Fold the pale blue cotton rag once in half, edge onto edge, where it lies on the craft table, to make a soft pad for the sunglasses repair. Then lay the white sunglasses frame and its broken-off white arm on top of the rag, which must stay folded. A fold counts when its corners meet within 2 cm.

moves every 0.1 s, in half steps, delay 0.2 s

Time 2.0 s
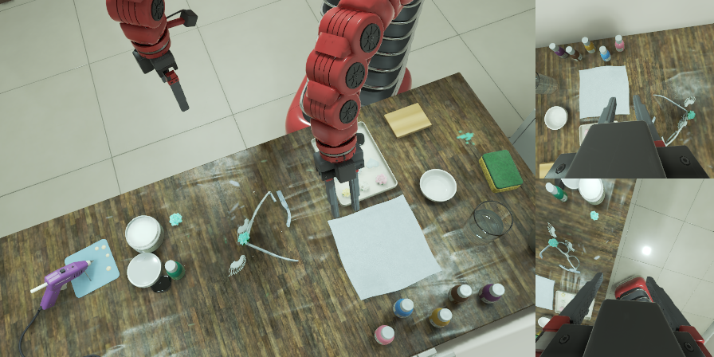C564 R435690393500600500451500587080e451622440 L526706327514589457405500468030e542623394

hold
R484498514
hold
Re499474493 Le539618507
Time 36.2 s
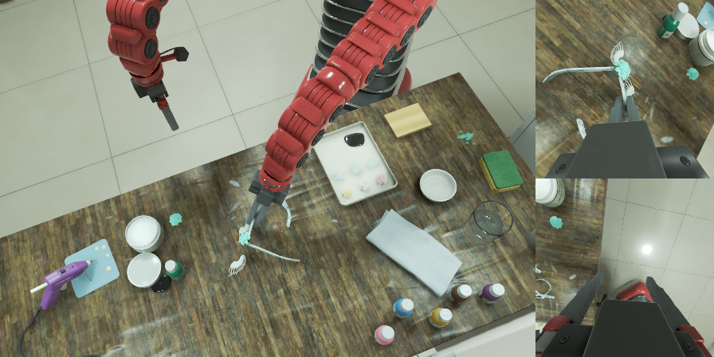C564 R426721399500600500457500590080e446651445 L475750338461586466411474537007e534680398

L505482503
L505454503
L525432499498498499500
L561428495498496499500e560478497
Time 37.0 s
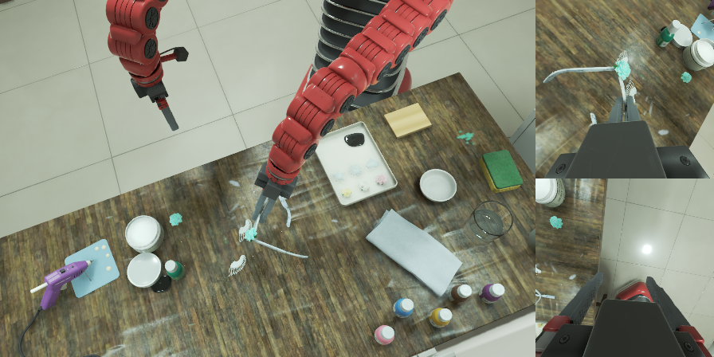C564 R426721399501600500457500590080e446652445 L484740336462585463410475535007e546678398

L642492485500488500500e570552527
L641494484500490500500e541566530
L641502487503488499500e521572529
R501498503 L646510487503488499500
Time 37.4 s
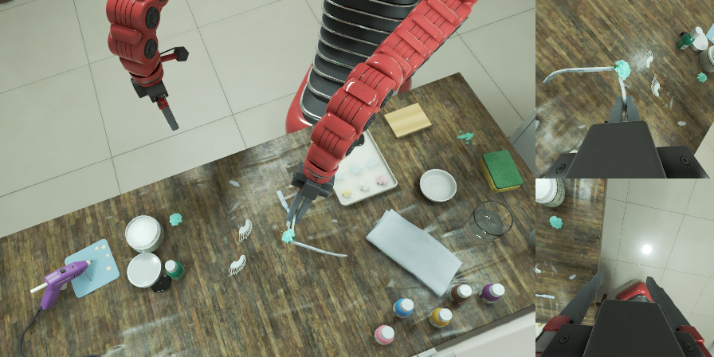C564 R427721399500600500457500590080e446652445 L505737334464585461408474529007e558685402

L648516488501488498500
L646516487501488498500
L646516487501488498500
L644516486501488498500
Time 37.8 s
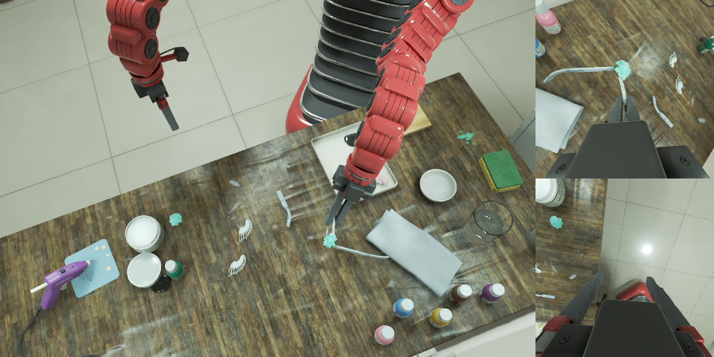C564 R427721399500600500457500590080e446652445 L527738331466585459406473523007e563694406

R501498503 L632514489501490498500
L608510490501492498500
L578508493501494498500
L552504495
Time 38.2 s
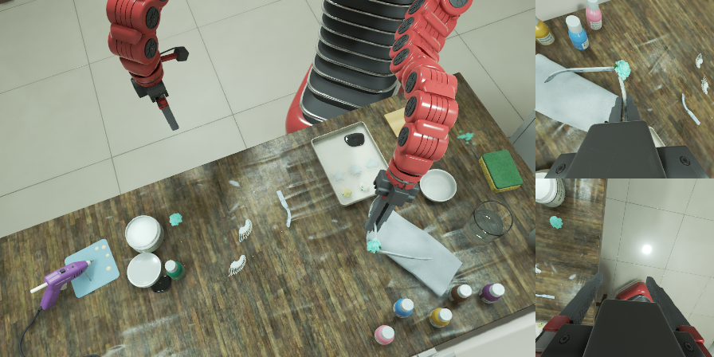C564 R426721399500600500457500590080e446652445 L548741328469585458405474517007e572697405

L530502498
hold
L508498502
L504496502500498500500
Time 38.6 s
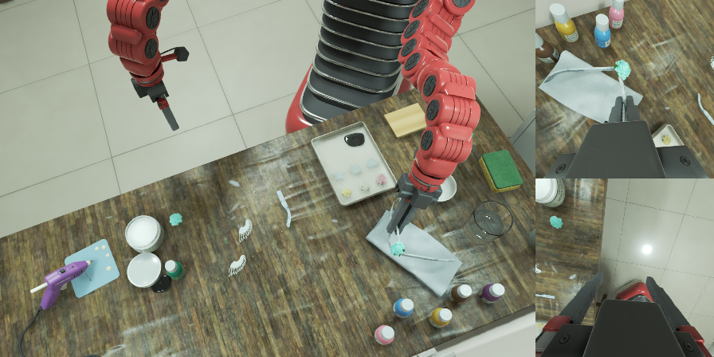C564 R427721399500600500457500590080e446652445 L556742327470585457405474515007e576698404

hold
hold
hold
hold
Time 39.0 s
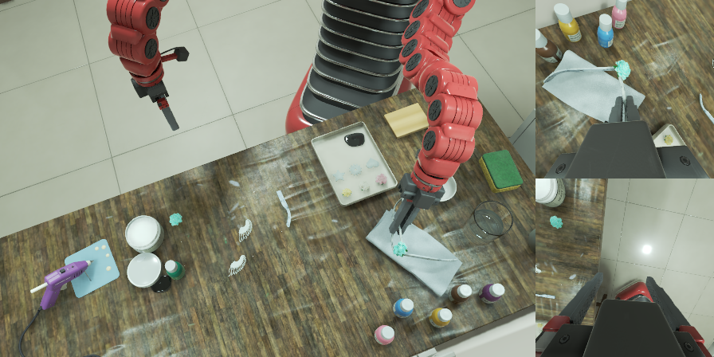C564 R427721399500600500457500590080e446652445 L557742327470585457405474514007e576698404

hold
L498498504
hold
hold
L499498502
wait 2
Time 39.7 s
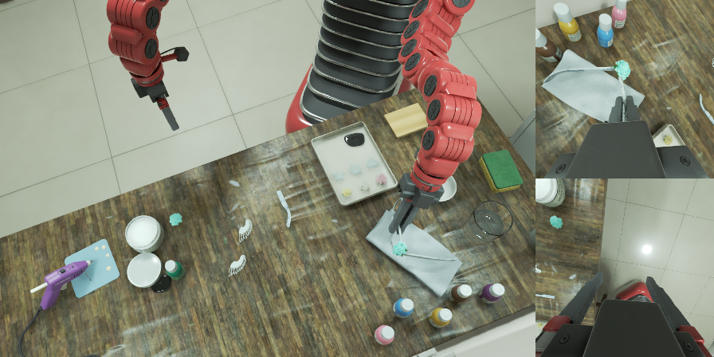C564 R427721399500600500457500590080e446652445 L557742328470585457404474514007e575698404

L499510502
L499522502
L499532502
L502534501
L502526501
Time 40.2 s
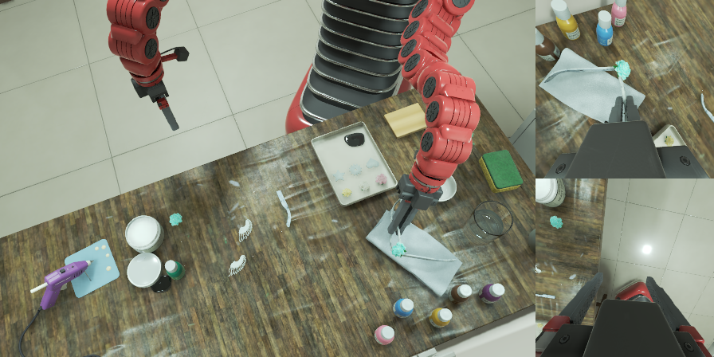C564 R427721399500600500457500590080e446652445 L556744328470585457404474514007e575699404

L501514503500502500520
hold
hold
hold
